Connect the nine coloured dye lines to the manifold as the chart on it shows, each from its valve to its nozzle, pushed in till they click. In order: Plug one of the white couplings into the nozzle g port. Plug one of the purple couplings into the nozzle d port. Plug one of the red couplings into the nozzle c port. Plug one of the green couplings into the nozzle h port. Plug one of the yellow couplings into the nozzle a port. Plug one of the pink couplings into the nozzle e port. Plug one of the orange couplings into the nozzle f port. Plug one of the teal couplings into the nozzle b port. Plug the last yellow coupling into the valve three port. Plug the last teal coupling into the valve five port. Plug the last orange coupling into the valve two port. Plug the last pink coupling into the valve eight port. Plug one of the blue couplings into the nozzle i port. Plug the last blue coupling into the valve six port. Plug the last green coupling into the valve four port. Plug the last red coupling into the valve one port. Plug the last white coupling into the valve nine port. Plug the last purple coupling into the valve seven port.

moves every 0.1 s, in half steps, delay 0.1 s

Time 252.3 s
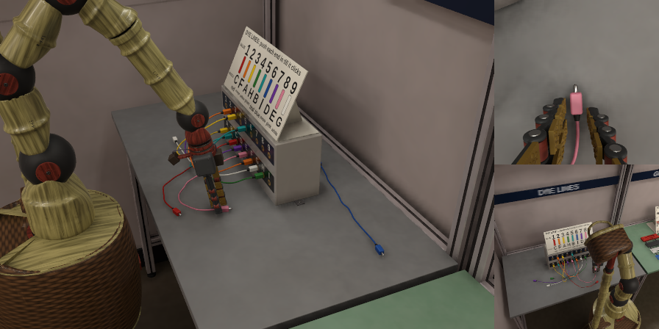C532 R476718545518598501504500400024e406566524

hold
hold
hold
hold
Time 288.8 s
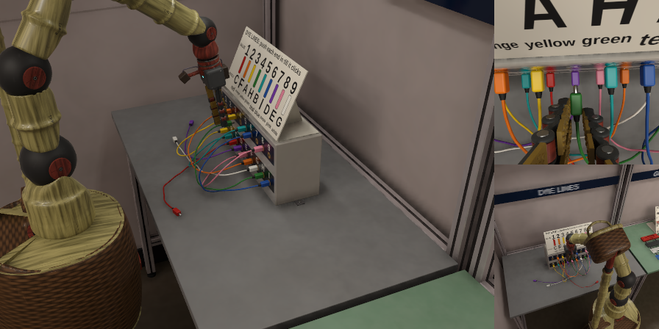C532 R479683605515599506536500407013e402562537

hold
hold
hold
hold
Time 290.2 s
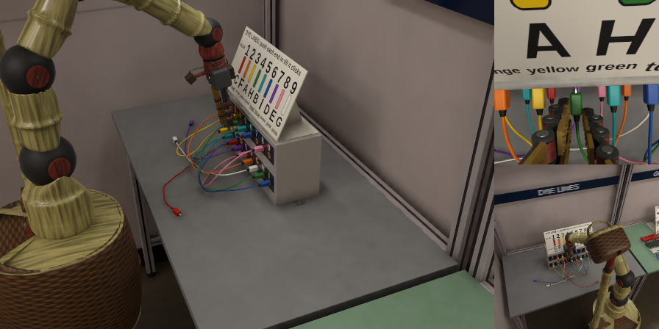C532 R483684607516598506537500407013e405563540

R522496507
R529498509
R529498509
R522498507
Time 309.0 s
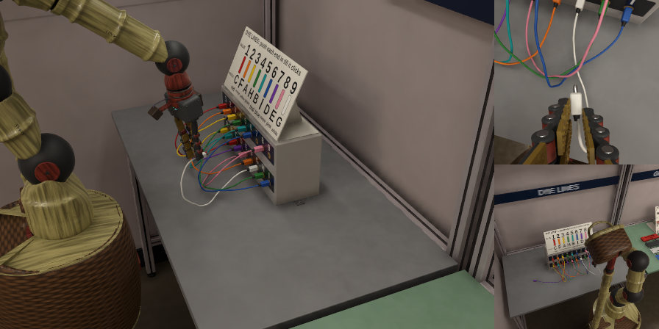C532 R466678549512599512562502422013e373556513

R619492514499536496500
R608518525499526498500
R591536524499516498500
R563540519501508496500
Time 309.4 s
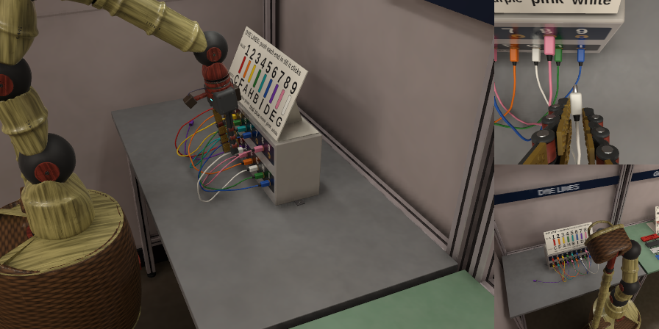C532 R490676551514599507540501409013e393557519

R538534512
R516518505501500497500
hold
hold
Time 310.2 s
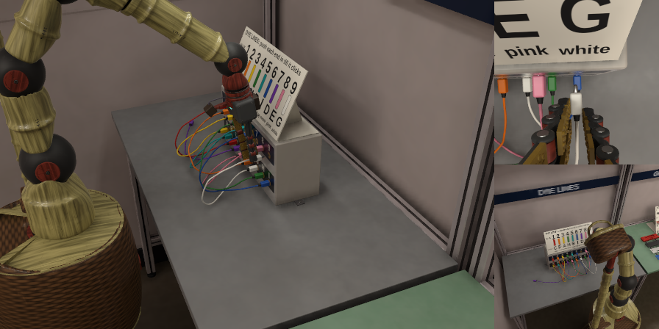C532 R500684554516599507537500407013e405560523

hold
R499498498
hold
hold
R501492497501502497500
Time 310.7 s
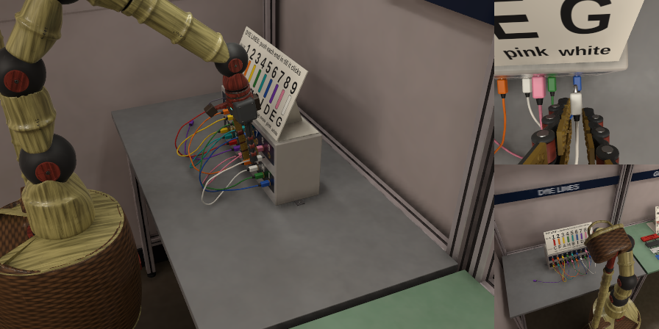C532 R500684554516599507537500407013e405560523

R503486497502502495500
R506488498
R508496499
R512502504
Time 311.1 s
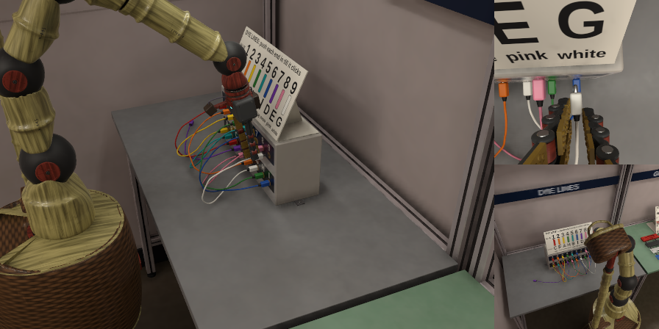C532 R501683554518598508536500407013e404559522

R515504506
R514500504
R516496503
R522496507
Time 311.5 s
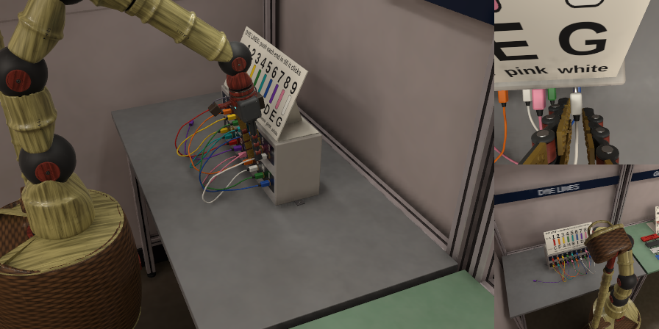C532 R504684555517598507537500407013e407560523

R529498509
R530498509
R523498507
R511498502502502493500
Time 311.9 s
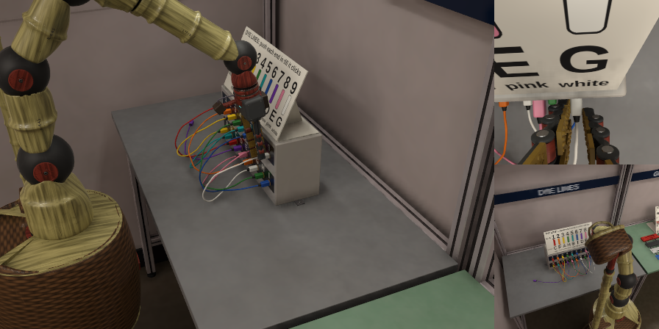C532 R506684556515599507537501407013e411562525

R501498497
R499496496
hold
R499496498
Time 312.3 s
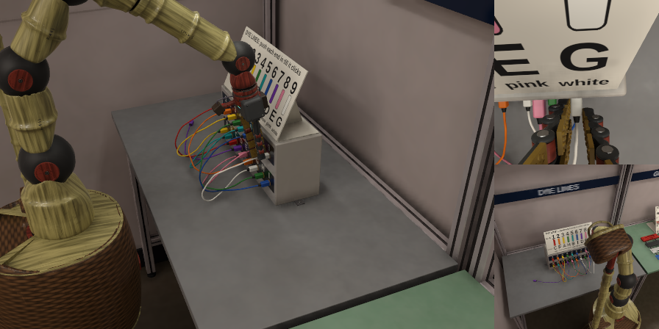C532 R506684556517598507537500407013e409561524

hold
R499496498501500497511
hold
hold
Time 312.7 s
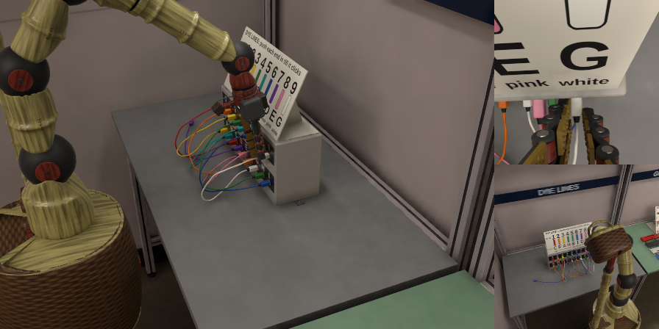C532 R506684556518598507537500407013e408561524

R499496498500502500500
hold
hold
R496492495
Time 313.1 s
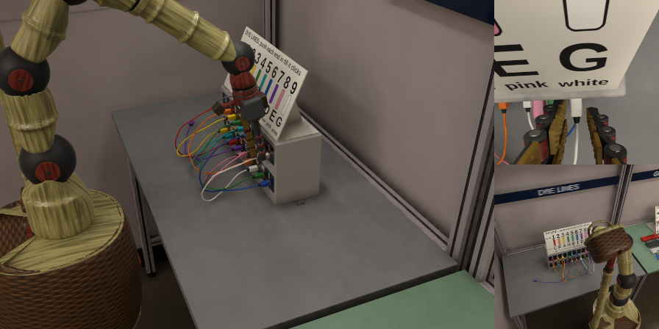C532 R506684556518598507536500407024e408561524

R482472491
R467450490500498500500
R448442514500492500500
R435448545500484500500
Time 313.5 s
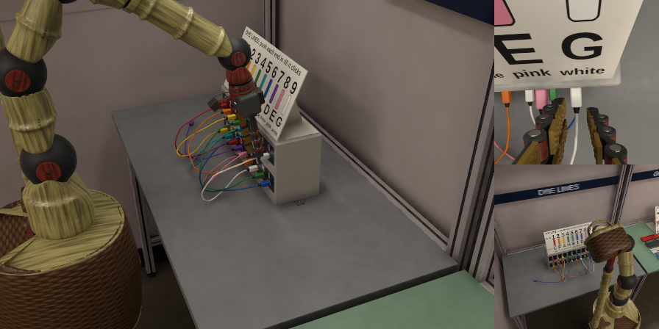C532 R502679555518598507536500407024e403559522

R437472581500478500500
R444494604501472502500
R448506615499470503500
R450504614501470502500
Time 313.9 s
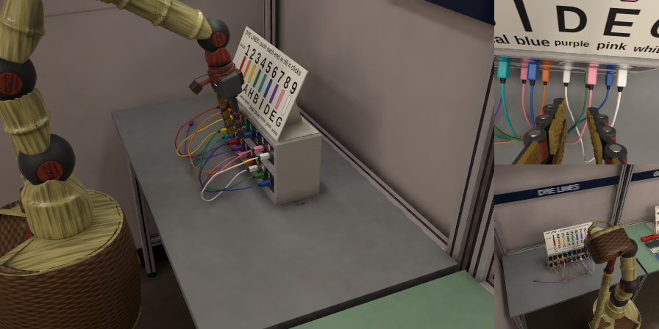C532 R490672570517598509550500413024e394557522

R448500613501470502500
R445498612503470501500
R446498614503470501500
R448498615503470503500
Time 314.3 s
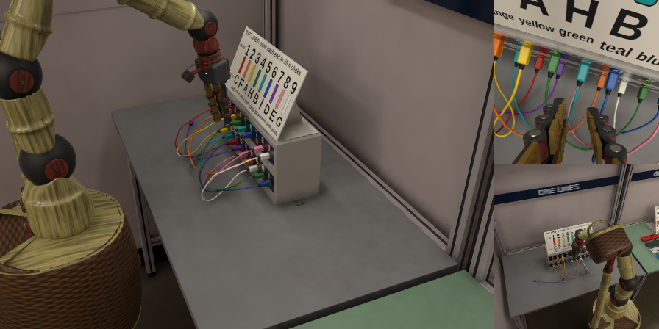C532 R479673595515598511567499426024e396558528

R448498615503470503500
R448500615503470501500
R448502613503470501500
R448506613501470502500
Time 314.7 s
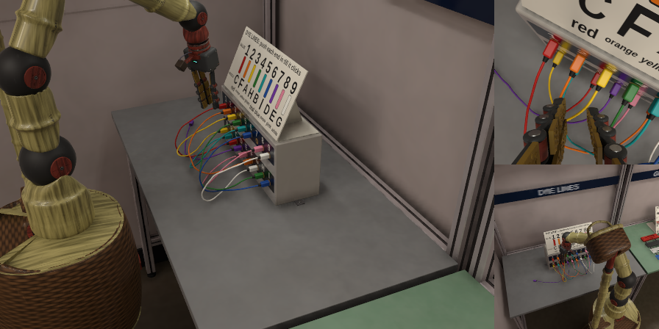C532 R468673619511598514581499442024e399560538

R448514613501470502500
R450524612503470501500
R452538607503472501500
R454552600503474501500
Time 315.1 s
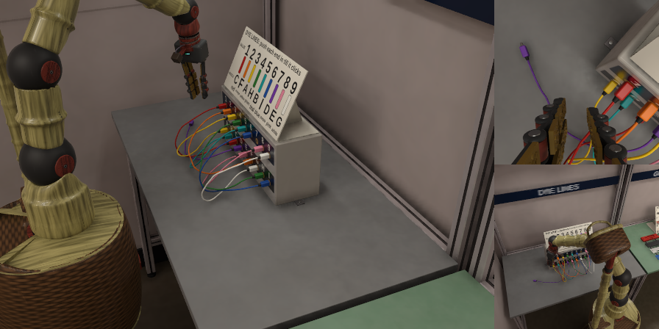C532 R458676644507599515592499460024e402564552

R455570591503476501500
R461582583503478501500
R466586573503480501500
R472584560504484499500
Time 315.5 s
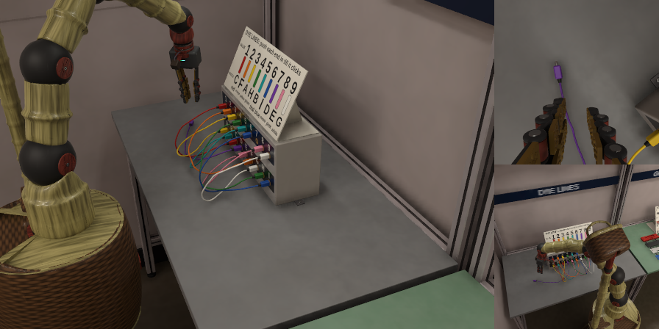C532 R449691664504599516597500477024e405574569

R481572536504490499500
R489556517503494501500
R495530504
hold
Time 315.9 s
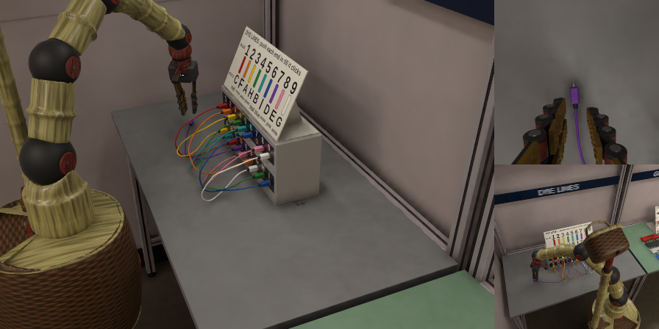C532 R445706673503599517599500485024e407582579

hold
hold
hold
R499498498
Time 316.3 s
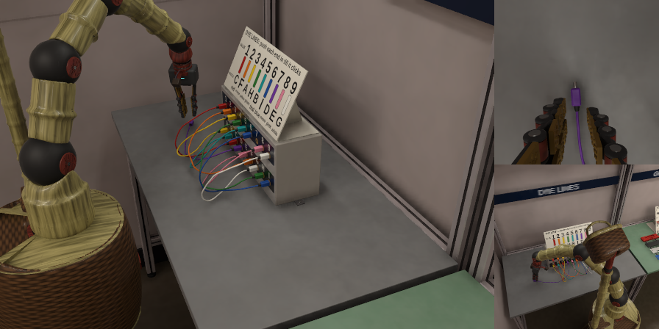C532 R445708674502598517599500485024e407583580

R499508498
R500526500499496498500
R498540501499494498500
R498538501
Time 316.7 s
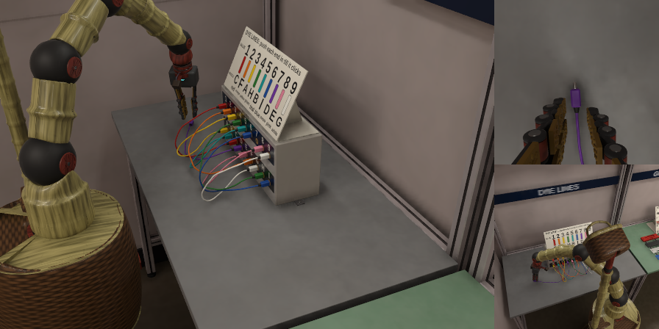C532 R445710674502599517599500486024e408584581

R500526500502498499500
R499516498
R499508496
hold
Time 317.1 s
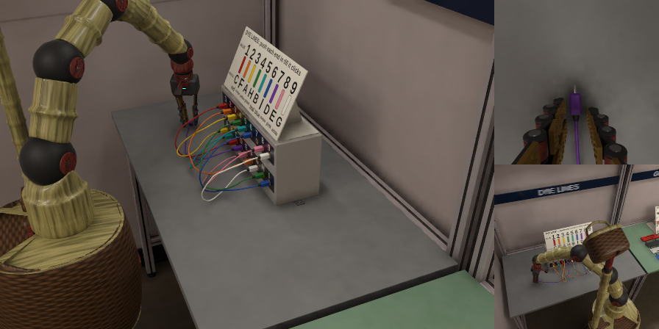C532 R445718674502598517599500488024e409588584

hold
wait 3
R499494496
hold
hold
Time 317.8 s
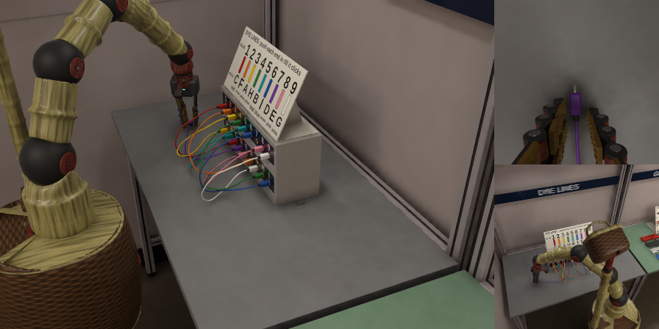C532 R445718674503598517599499488024e409588584

hold
R497496499500500500476
hold
R499496496
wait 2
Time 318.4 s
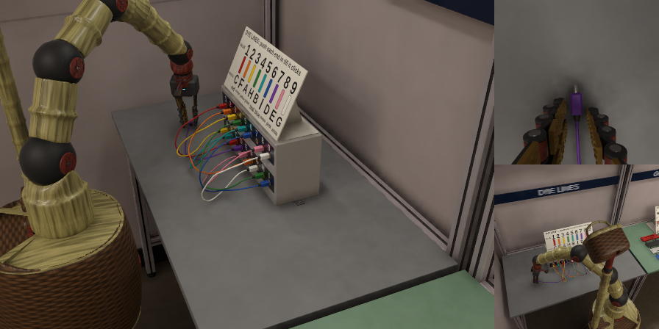C532 R445718674503598517599499488024e409588584

hold
hold
hold
hold
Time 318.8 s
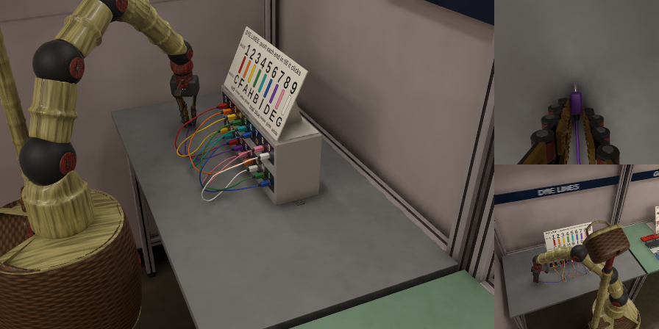C532 R445718674502598517599500488013e409588584

hold
hold
hold
R499472498
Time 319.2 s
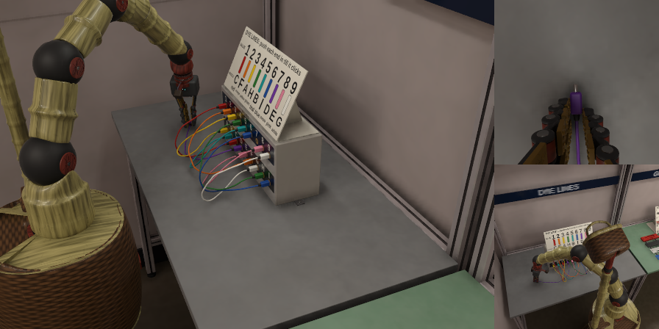C532 R445718674502598517599500488013e409588584

R496450493
R478440467500506500500
R457448436500514500500
R441466414500520500500
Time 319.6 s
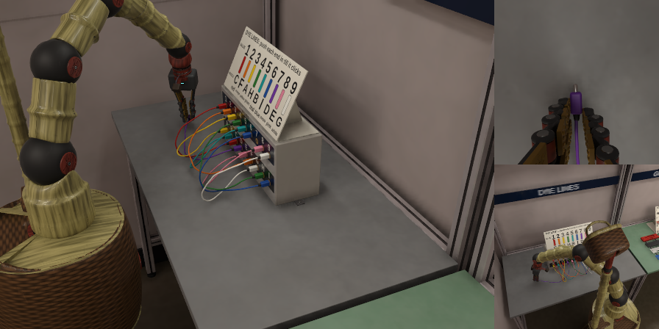C532 R443711672503598517599500487013e406583579

R432484401498522501500
R438496392498524501500
R448494391498524501500
R462492384499524503500
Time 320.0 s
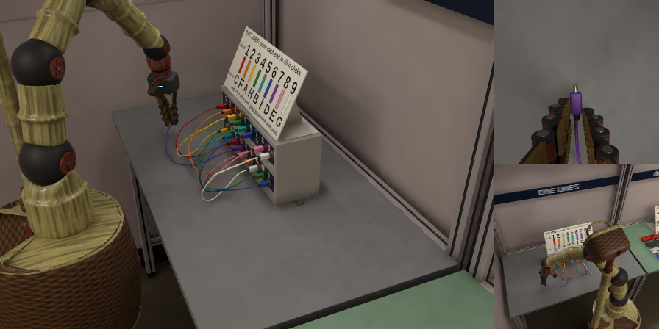C532 R430706652506598518596499471013e397572564

R474488380499524503500
R488482379498524501500
R501478379496524501500
R512474382496524501500
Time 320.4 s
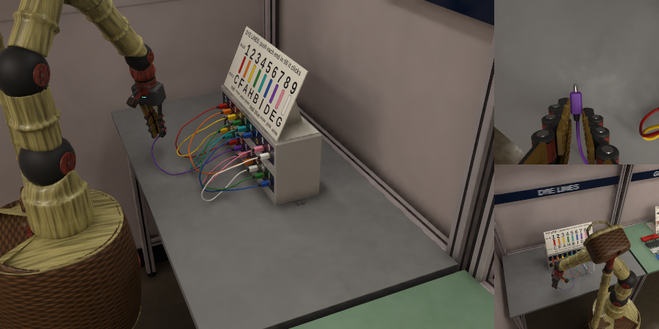C532 R424705627508598517589500455013e391564545

R522468385498524501500
R532460390497526499500
R540452393497526499500
R549444403496524499500
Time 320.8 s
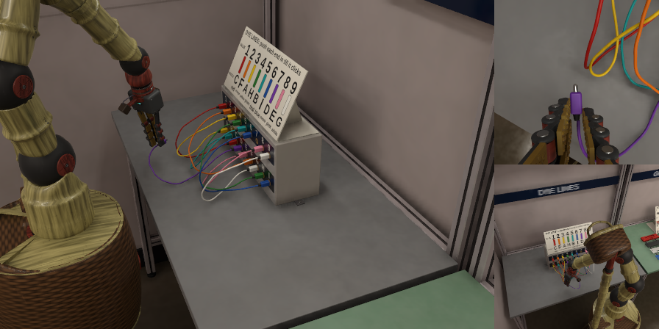C532 R428698603510598516580501440013e384559525

R556438409496524499500
R565432419497524499500
R569432424497526499500
R580434432497526499500
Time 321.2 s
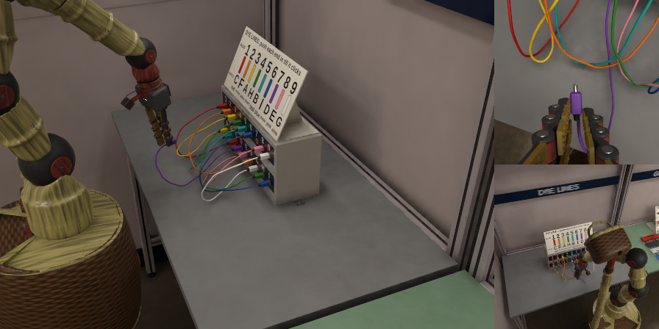C532 R440686584512598514568501427013e375557511

R589442440497526499500
R603456454496526499500
R614470469496526499500
R621490488497526499500
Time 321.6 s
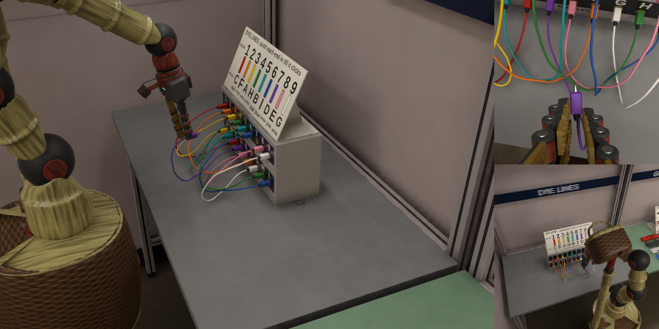C532 R458675571514598511553502415013e374556511

R619506502499522496500
R605526511499516496500
R587538515501510496500
R561540513501506496500
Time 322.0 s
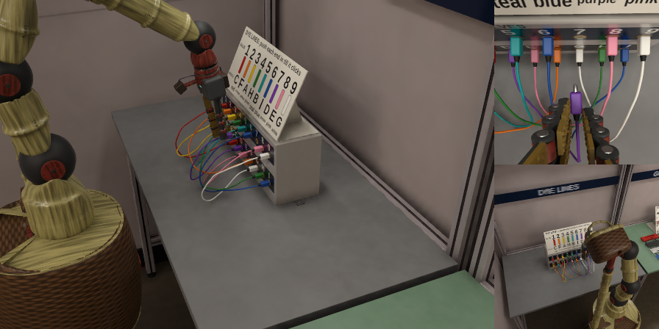C532 R482676571515599507539500408013e392557522

R539534510
R518518504
hold
R501496497
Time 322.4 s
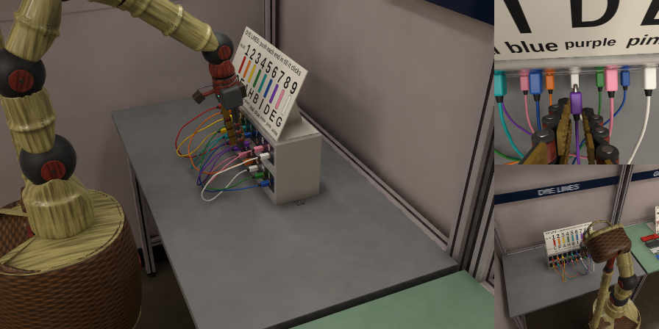C532 R492684574516598506537500407013e402560527

hold
hold
hold
R501498497
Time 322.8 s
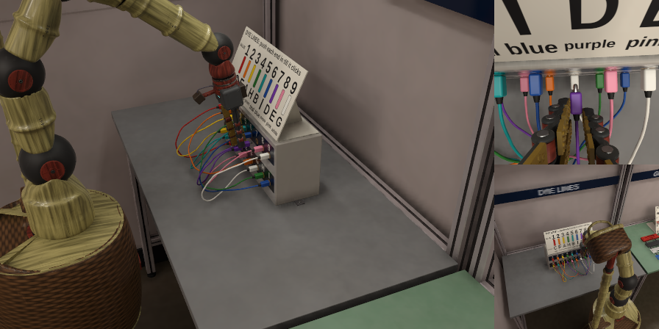C532 R492684574517598507537500407013e402560527

hold
R499498498
hold
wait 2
R504492501
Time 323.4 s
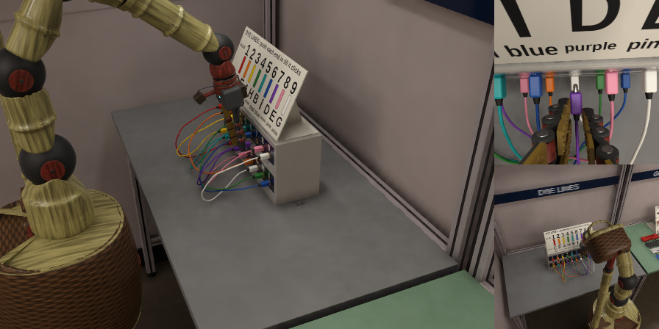C532 R492684574517598507537500407013e403560527

R510490505501498502500
R513494506
R515500506
R514500504
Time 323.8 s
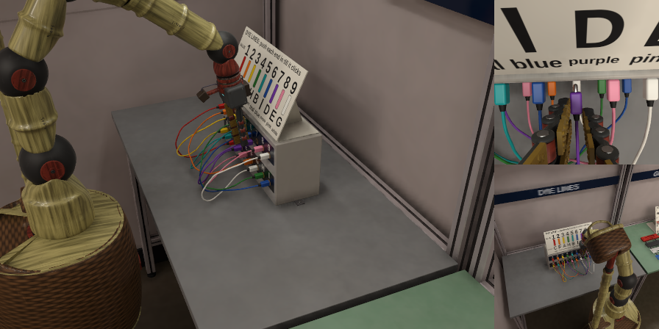C532 R494684575516599507538500407013e405560528

R514496504
R521496506501500497500
R529496509
R529496509
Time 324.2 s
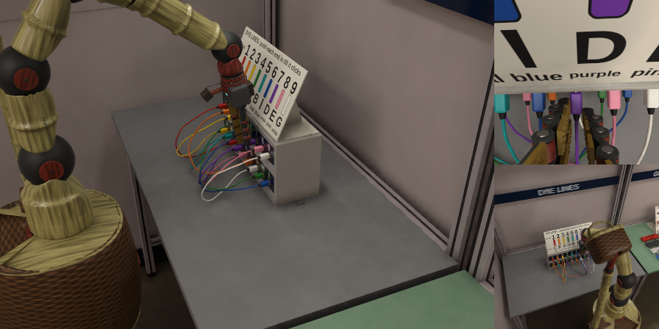C532 R496684576515599506538500407013e407561530

R523498507
R511498502
R499498498
R497498497
